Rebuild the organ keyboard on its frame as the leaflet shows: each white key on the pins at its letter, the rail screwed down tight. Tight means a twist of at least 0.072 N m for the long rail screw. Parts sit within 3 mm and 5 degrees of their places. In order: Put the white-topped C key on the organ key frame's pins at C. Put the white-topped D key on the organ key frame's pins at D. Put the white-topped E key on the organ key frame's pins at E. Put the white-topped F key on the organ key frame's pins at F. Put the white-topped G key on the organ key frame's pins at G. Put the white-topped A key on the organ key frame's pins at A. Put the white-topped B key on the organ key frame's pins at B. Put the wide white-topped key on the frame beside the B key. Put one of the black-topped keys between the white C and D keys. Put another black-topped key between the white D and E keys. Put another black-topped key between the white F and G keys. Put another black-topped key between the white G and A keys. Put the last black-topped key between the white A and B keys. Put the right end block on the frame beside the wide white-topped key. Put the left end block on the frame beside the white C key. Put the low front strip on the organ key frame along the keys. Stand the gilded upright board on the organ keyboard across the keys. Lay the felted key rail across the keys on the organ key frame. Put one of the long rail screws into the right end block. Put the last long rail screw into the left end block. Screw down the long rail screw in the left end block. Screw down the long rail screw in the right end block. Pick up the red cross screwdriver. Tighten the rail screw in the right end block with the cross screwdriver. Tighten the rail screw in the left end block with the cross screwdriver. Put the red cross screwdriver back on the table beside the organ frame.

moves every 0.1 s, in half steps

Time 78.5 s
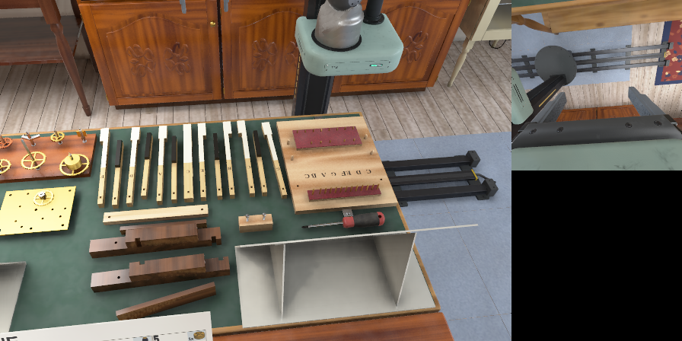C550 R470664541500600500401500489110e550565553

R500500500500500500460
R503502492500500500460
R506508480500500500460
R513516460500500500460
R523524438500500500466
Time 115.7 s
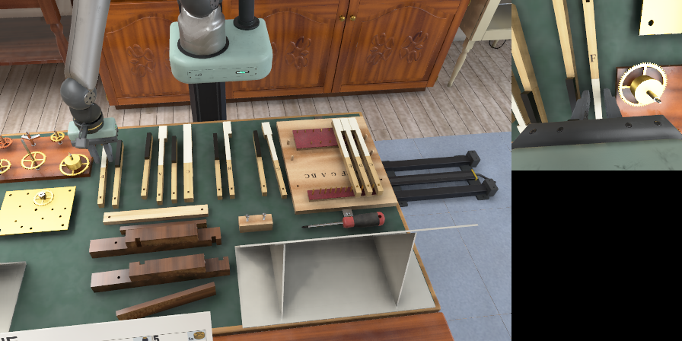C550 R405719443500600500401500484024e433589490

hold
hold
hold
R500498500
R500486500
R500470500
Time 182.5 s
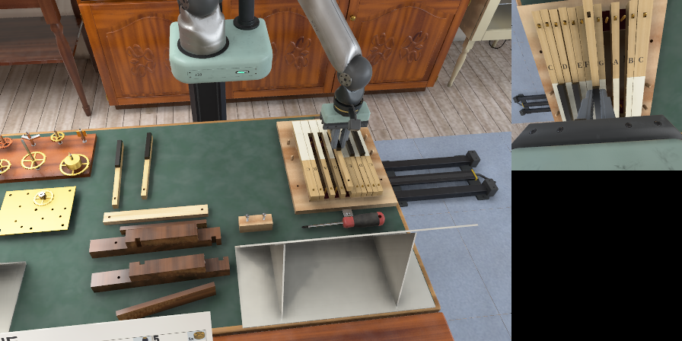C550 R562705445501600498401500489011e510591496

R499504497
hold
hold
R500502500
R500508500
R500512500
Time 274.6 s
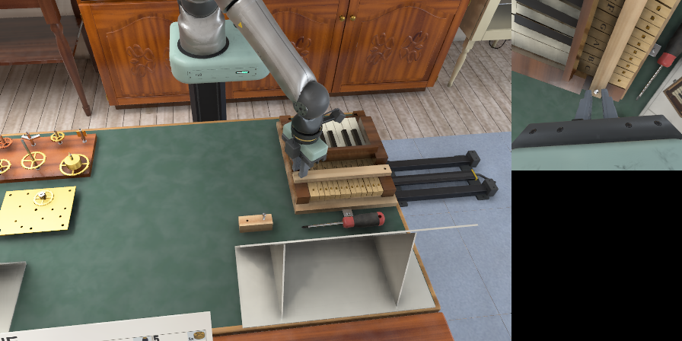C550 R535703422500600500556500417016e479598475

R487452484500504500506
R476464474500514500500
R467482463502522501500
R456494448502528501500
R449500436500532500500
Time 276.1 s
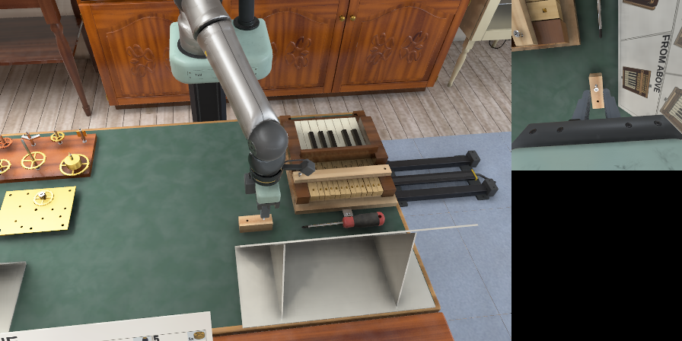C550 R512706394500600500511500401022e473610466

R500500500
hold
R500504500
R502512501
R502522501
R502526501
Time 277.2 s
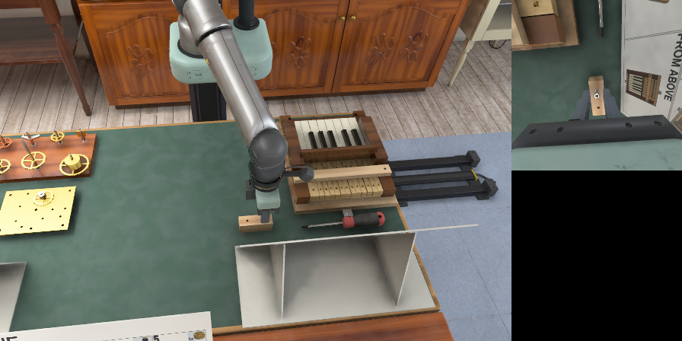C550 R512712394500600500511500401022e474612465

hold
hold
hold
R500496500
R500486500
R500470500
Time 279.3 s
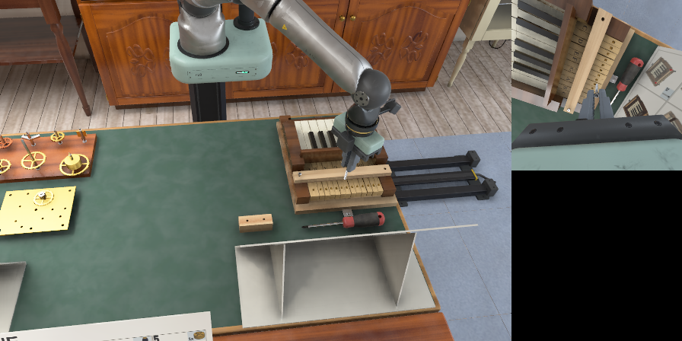C550 R565692417500600501559500419008e499608474

R591502538498474499500
R589500539498474499500
R584500536500476500500
R568504527500480500500
R547508520500486500500
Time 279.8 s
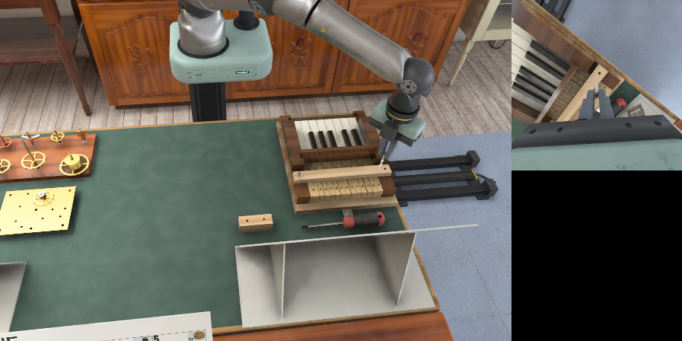C550 R588692427500600500576500435008e515617477

R525514510
R511518505501498498500
R502512501
hold
R500500500
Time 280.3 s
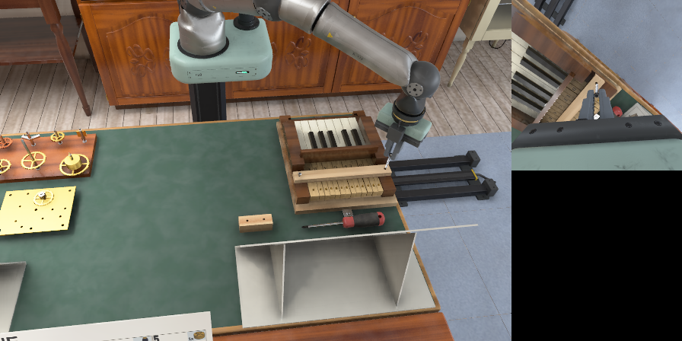C550 R591695429500600501578500438008e517620478

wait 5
R497500501
hold
hold
hold
hold
R502500501
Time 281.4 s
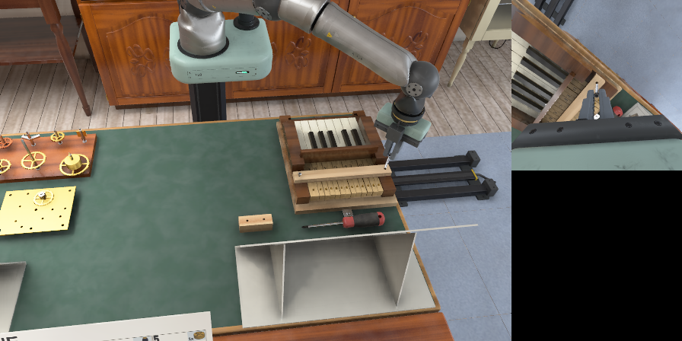C550 R591695429500600501578500438008e517619478

hold
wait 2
R500502500
R500508500
R500512500
R500512500
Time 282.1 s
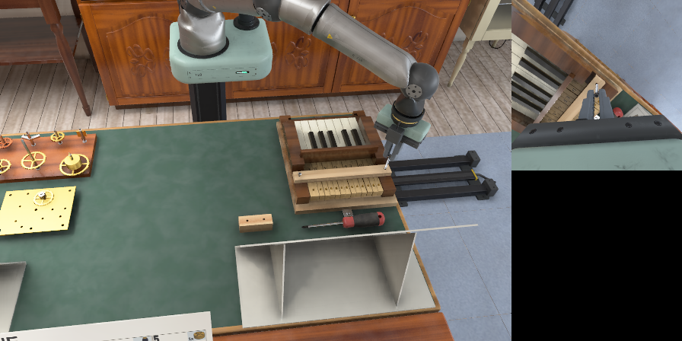C550 R591697429500600501578500438008e517620478

R500510500e496506495
R500510500e496506495
R500508500e499504497
Re500502500
hold
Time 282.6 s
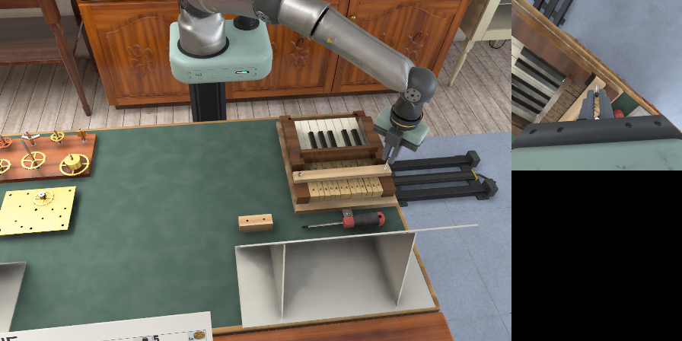C550 R591699429500600501578500438008e517621477

hold
hold
R499500497
hold
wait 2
R500502500
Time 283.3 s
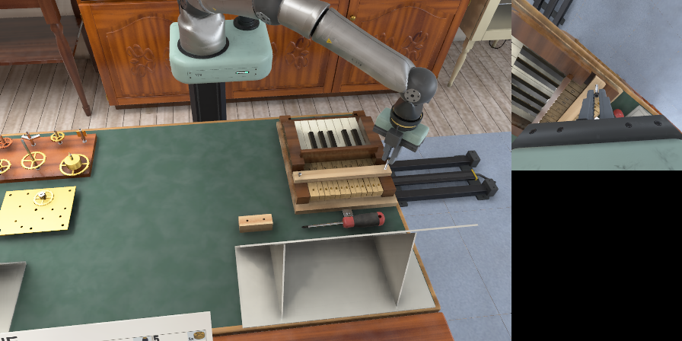C550 R591699428500600501578500438008e517621477

R500508500
R500512500
R500512500
R500510500
R500512500
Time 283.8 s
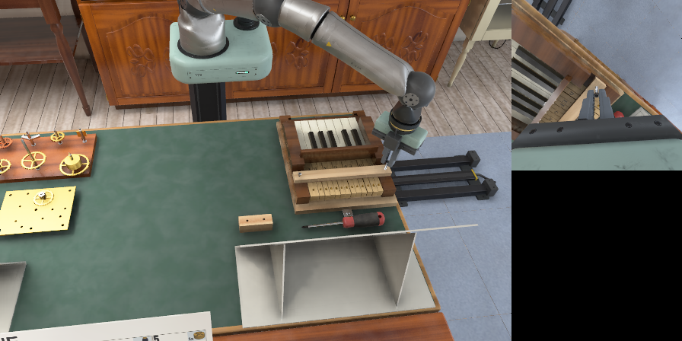C550 R591702428500600501578500438008e517622476

R500512500
R500510500
R500510500
R500510500
R500512500499500502500
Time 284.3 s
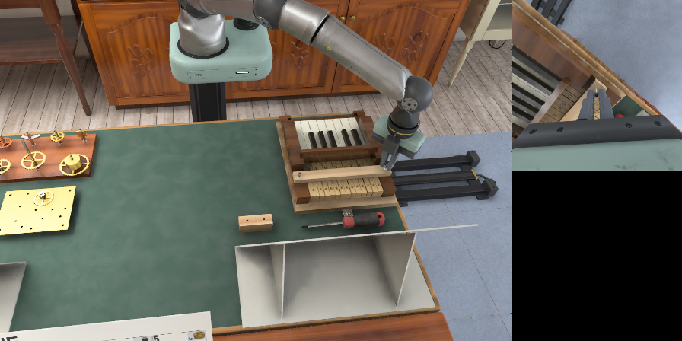C550 R591705428500600501578500438008e517624476

R500512500
R500512500
R500510500
R500510500
hold
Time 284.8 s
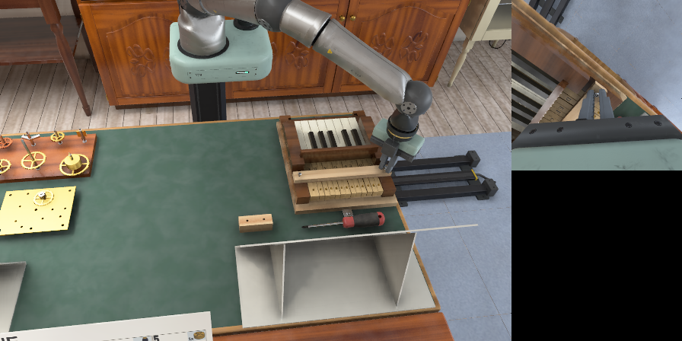C550 R591708429500600500578500438008e518625476

R500500500
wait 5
R498500499500500500514
R498500499500500500508
hold
hold
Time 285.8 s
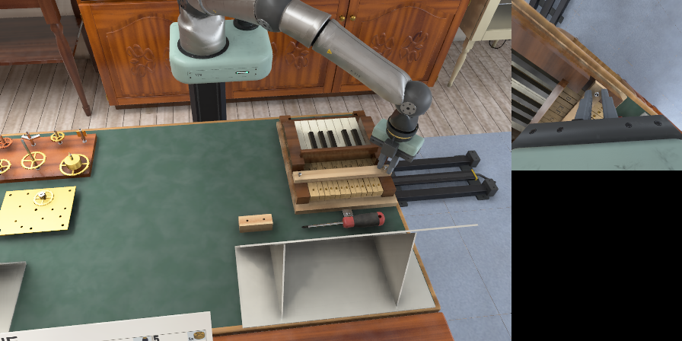C550 R591708428500600500578500438016e518625476

R502500501500498500500
R502500501500468500500
R502500501501426498500
R500498500501402498505
R501498498500398500500
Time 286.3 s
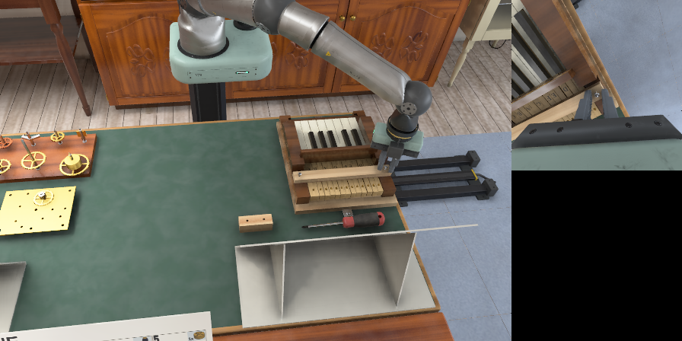C550 R591707429500600501598500481021e516626474

R503502499500428500497
R502510501500472500500
R500508500
R500506500500500500500
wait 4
R500502500
R500498500
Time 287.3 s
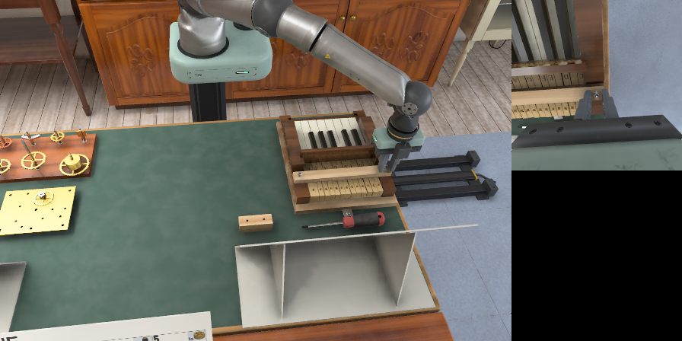C550 R591708428500600500599500513018e516628474

R499498502
R501498503500500500482
R501500503
hold
hold
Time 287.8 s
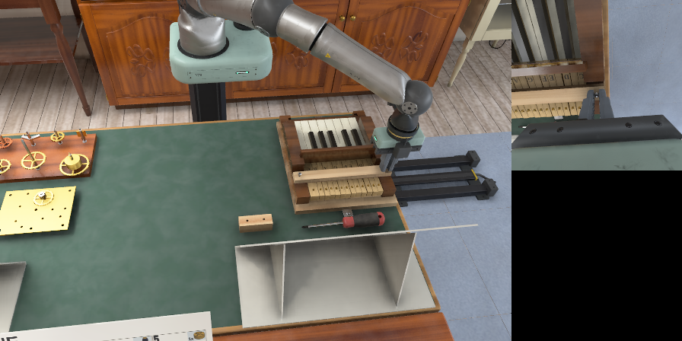C550 R591708429500600500599500513008e516627474

R499500502500510500500
R499500502500550500500
R499500502500594500500
R499500502500614500500
R499500502502616501500
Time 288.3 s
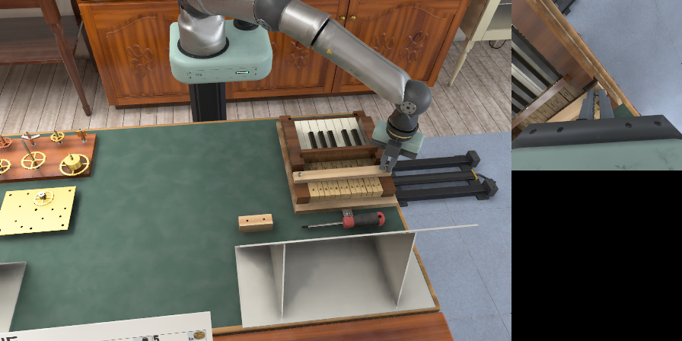C550 R591708429500600500584500445008e517625476

R502500501502616501500
R502500501500618500500
R502500501499618502500e510494510
R500500500501616503500
R500500500500616500500
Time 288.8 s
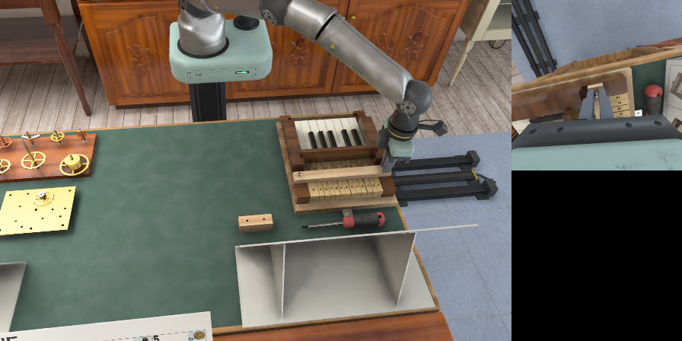C550 R591708429500600500487500401008e521623479

R500500500500616500500
R500500500500616500500
R500500500500616500500
R500500500500616500500
R500500500499616502500
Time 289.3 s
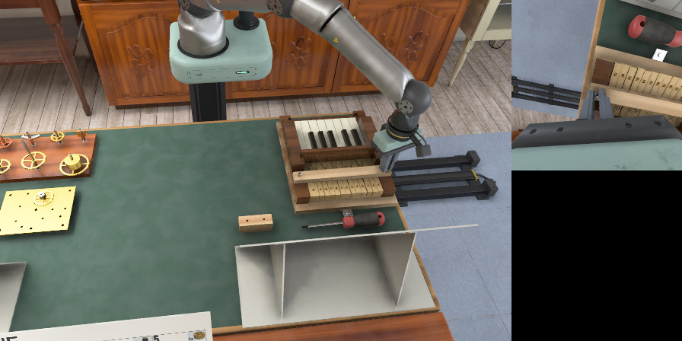C550 R591708429500600500405500469008e524621483

R500500500499616502500
R500500500500616500500
R500500500500616500500
R498500499500616500500
R498500499500616500500
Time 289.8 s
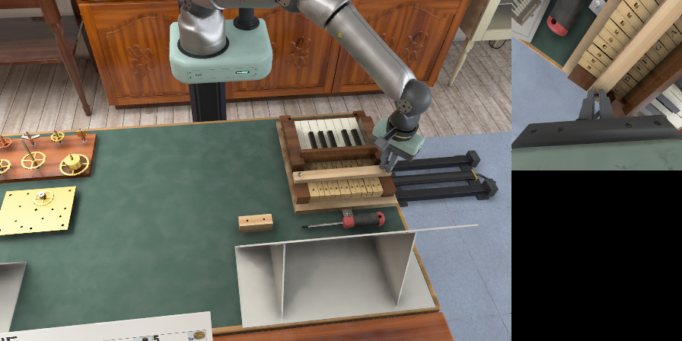C550 R591708429501600500430500572008e529620488

R498500499501616503500
R498500499501616503500
R498500499499608502500
R498500499499566502500
R497500501500522500500
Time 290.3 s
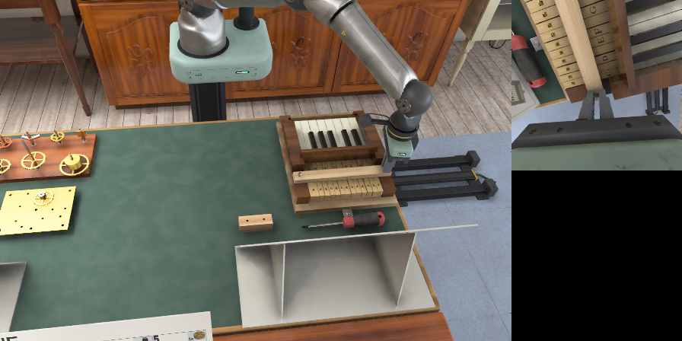C550 R591708429500600500509500600008e533621492

hold
hold
R500500500500500500500
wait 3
R500500500500500500515
R500500500500500500508
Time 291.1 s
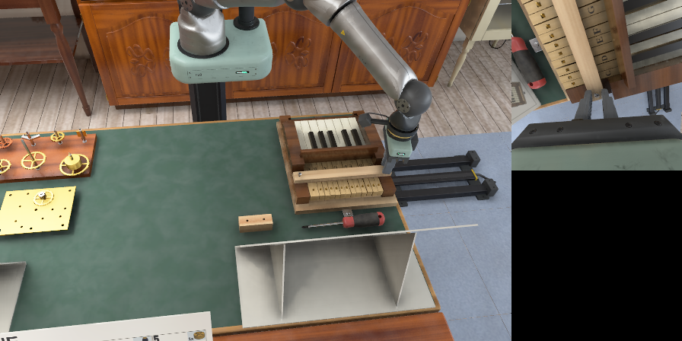C550 R591708429501600500510500600023e533621492

hold
hold
R500500500500496500500
R500500500499458502500
R497500501499412502500
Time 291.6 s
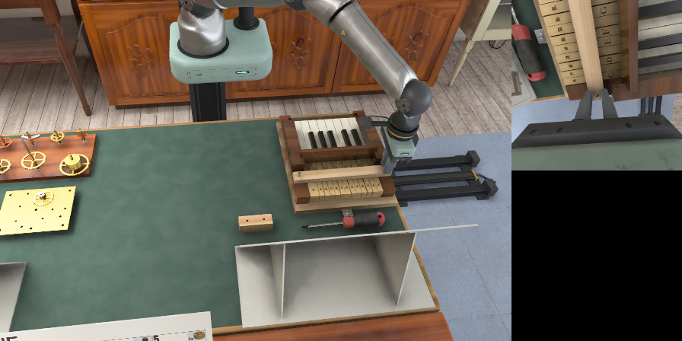C550 R591708429500600500486500599016e532621491

R497500501500390500500
R500500500501384498500
R501500498500384500500
R500500500500384500500
R502500501500384500500
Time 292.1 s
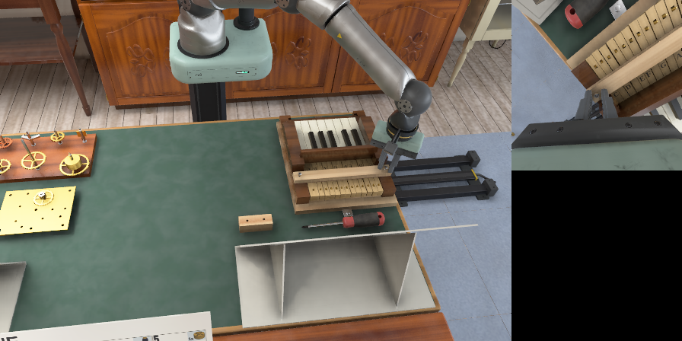C550 R591708429500600500405500531016e528620487

R500500500500384500500
R500500500500384500500
R500500500500384500500
R500500500502384501500
R500500500502384501500
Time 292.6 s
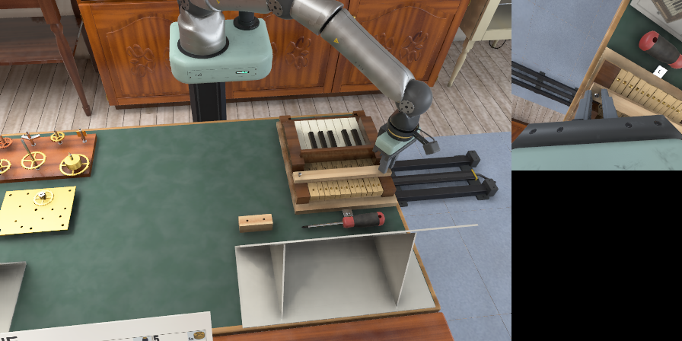C550 R591708429500600500430500428016e524621483

R500500500500384500500
R500500500501384498500
R500500500501384498500
R500500500500384500500
R499500502500384500500
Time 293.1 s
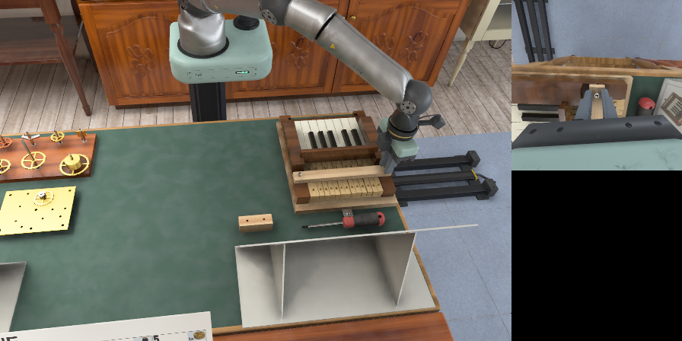C550 R591708429500600500534500406016e521623479

R500500500500384500500
R500500500500384500500
R500500500501384498500
R500500500501384498500e482512483
R500500500498388499484
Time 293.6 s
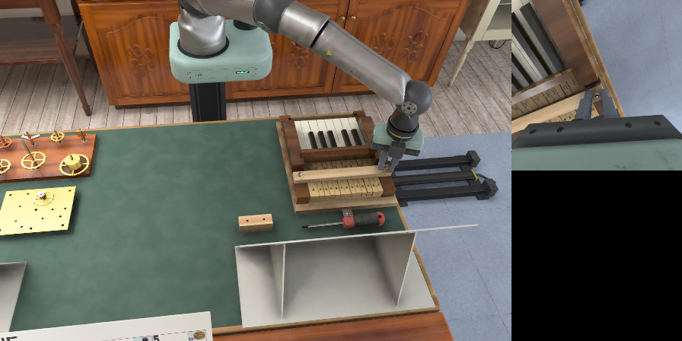C550 R591708429500600500599500490014e517626475

R500500500498424499500
R500500500500470500500
hold
R500500500500504500500
R500500500500542500500
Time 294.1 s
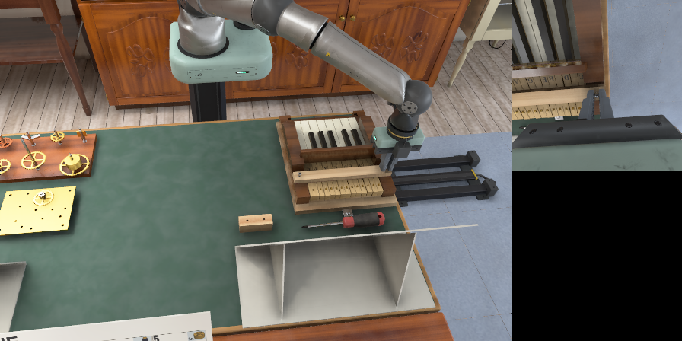C550 R591708429500600500600500508008e516626474

R500500500500588500500
R500500500500610500500
R500500500500616500500
R500500500500616500500
R500500500500616500500
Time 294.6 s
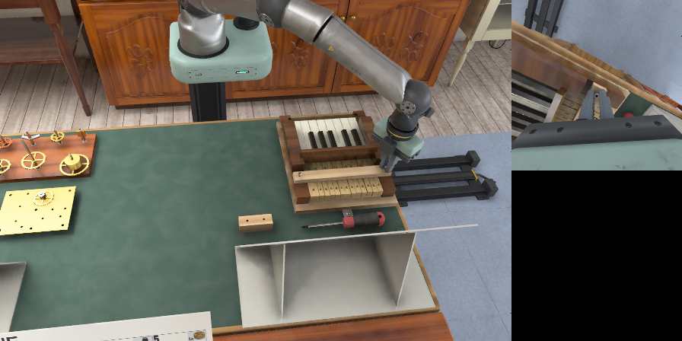C550 R591708429500600500555500417008e519624477

R500500500502616501500
R500500500502616501500
R500500500499616502500
R500500500499616502500e509496511
R500500500500616500500
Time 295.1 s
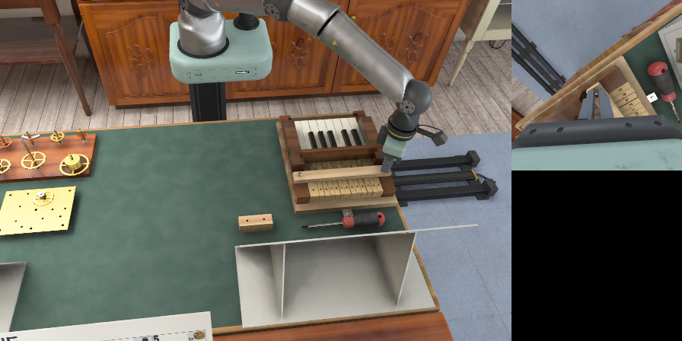C550 R591708429500600500449500414008e523622481

R500500500500616500500
R500500500500616500500
R500500500500616500500
R500500500502616501500
R500500500500616500500
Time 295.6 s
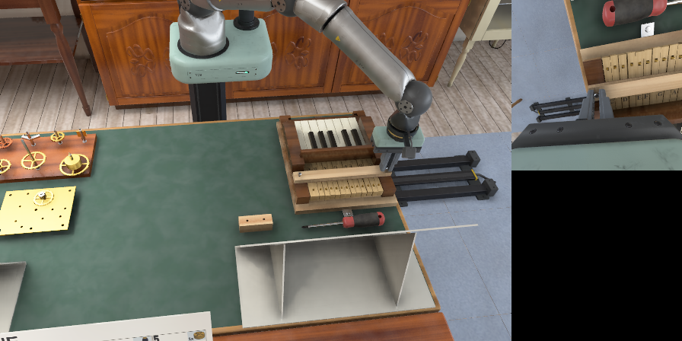C550 R591708429500600501400500508008e526621485

R500500500499616502500
R500500500499616502500
R500500500500616500500
R500500500500616500500
R500500500500616500500
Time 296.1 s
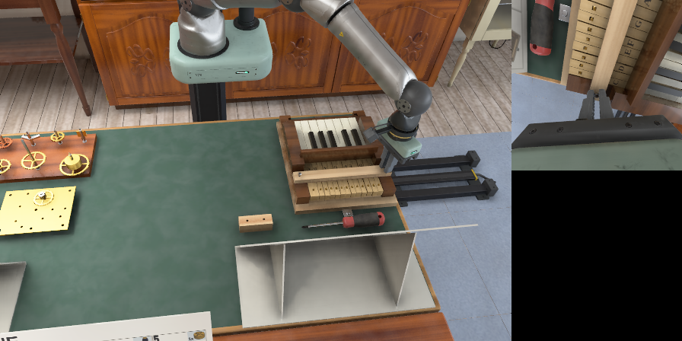C550 R591708429500600500464500593008e531621490

R500500500499612502500
R500500500499576502500
R500500500500530500500
hold
hold
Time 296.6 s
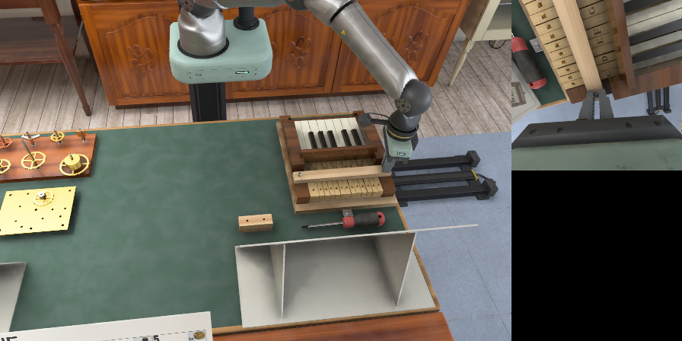C550 R591708429500600500509500600008e533621492

R500500500500500500515
R500500500500500500508
hold
hold
R500500500500480500500
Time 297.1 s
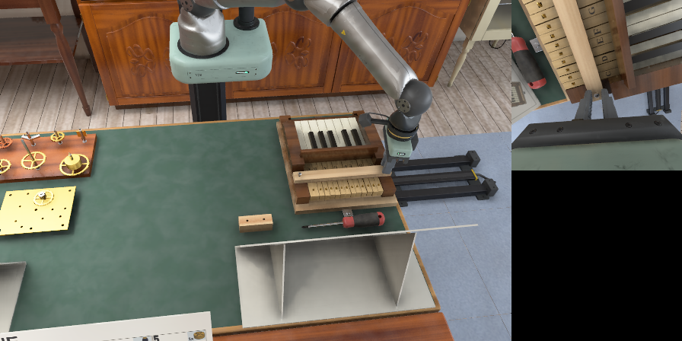C550 R591708429500600500507500600016e533621492

R500500500500436500500
R500500500500400500500
R500500500500386500500
R500500500501382498500
R498500499501384498500
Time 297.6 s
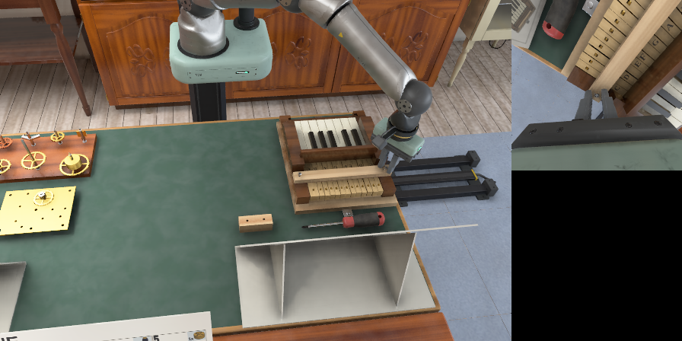C550 R591708429500600500421500561016e530620489

R500500500500384500500
R502500501500384500500
R500500500500384500500
R498500499500384500500
R500500500500384500500
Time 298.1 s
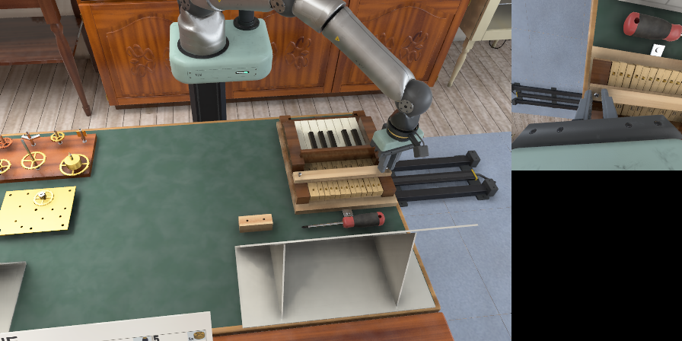C550 R591708429500600500411500455016e526621484

R500500500501384498500
R500500500500384500500
R500500500500384500500
R502500501500384500500e482508480
R500500500500384500500
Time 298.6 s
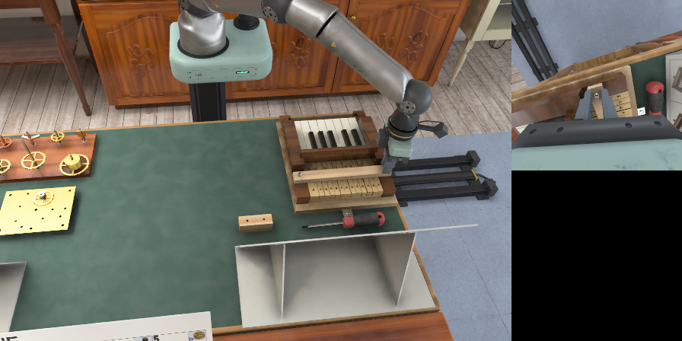C550 R591707429500600500502500400016e521622480

R500500500500384500500
R500500500500384500500
R500500500501384498500
R500500500501384498500
R500500500500384500500
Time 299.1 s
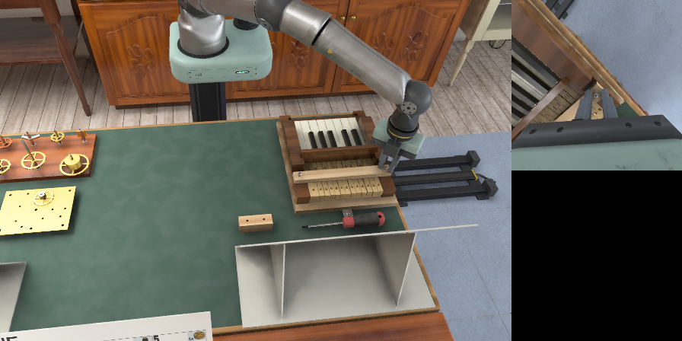C550 R591707429500600500591500458016e518625476

R500500500500384500500
R500500500500404500484
R500500500500448500500
hold
hold
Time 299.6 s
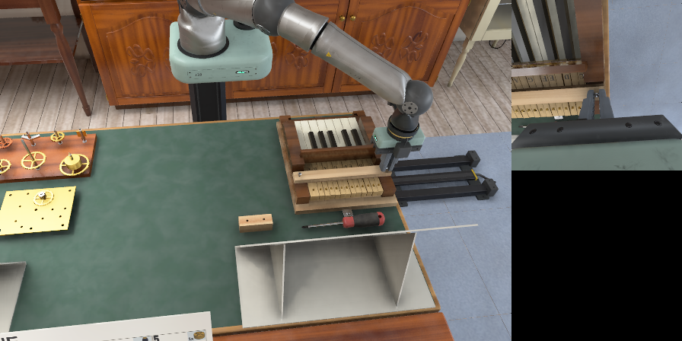C550 R591707429500600500599500513008e517627474

R500500500500520500500
R500502500500566500500
R500502500500602500500
R500502500500614500500
R500502500500614500500
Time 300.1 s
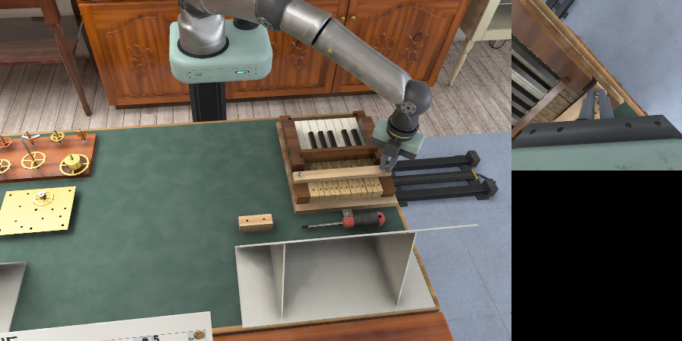C550 R591707429500600500580500440008e518625476

R500502500499616502500e508494510
R500502500499616502500
R500500500500616500500
R500500500500616500500
R500500500500616500500
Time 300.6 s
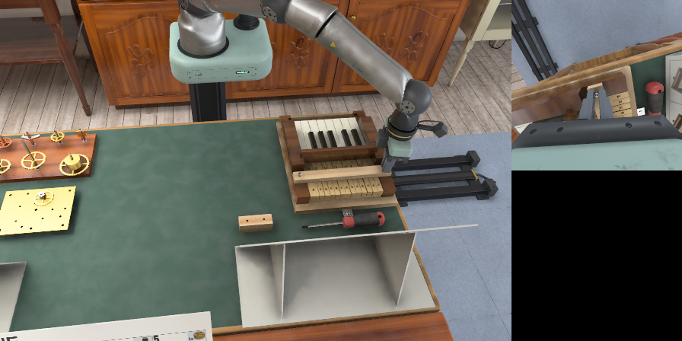C550 R591707429500600500481500402008e521622480

R500500500502616501500
R500500500502616501500
R500500500499616502500
R500500500499616502500
R500500500500618500500
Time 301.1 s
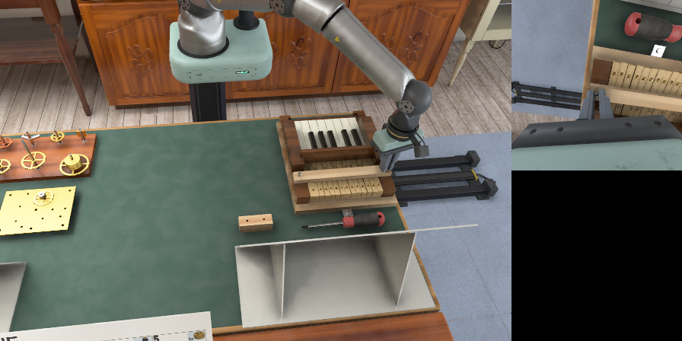C550 R591708429500600500403500475008e525621484

R500500500500616500500
R500500500500616500500
R500500500500616500500
R500500500499616502500
R500500500499616502500
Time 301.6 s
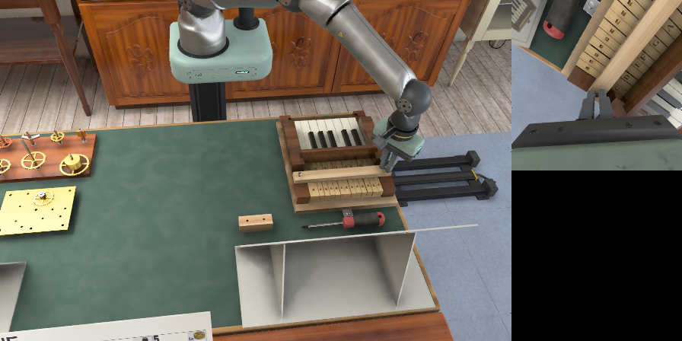C550 R591708429500600500436500576008e530620489

R500500500500616500500
R500500500500616500500
R500500500500598500500
R500500500500552500500
hold
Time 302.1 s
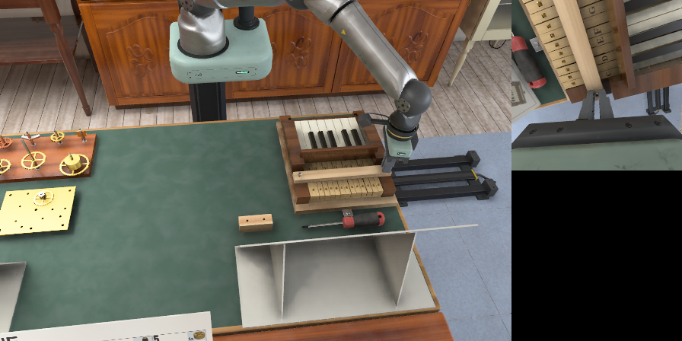C550 R591708429501600500509500600008e533621492

hold
R500500500502500501515
R500500500502500501508
hold
hold
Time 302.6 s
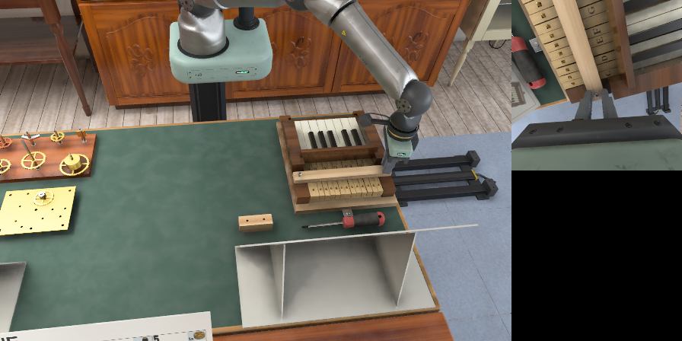C550 R591708429500600501509499600016e533621492

R498500499500496500500
R500500500498460499500
R500500500498412499500
R499500502500388500500
R500500500500384500500
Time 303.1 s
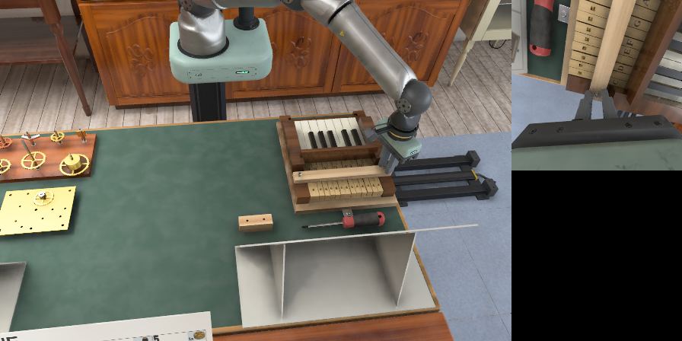C550 R591708429500600500445500584016e531620490

R500500500500384500500
R500500500500384500500
R500500500500384500500
R500500500500384500500e479504478
R500500500500384500500
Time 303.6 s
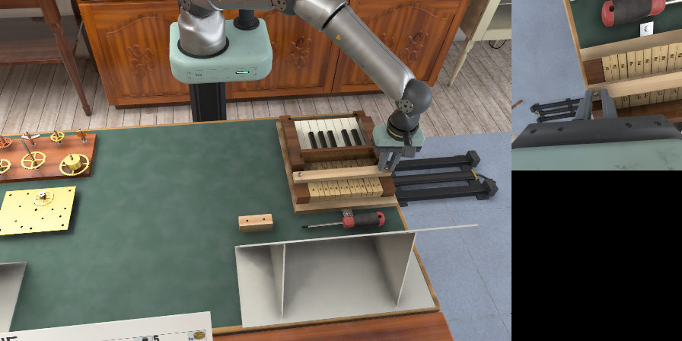C550 R591708429500600500401500487016e527620485

R498500499501384498500
R500500500502384501500
R500500500500384500500
R502500501500384500500
R500500500500384500500
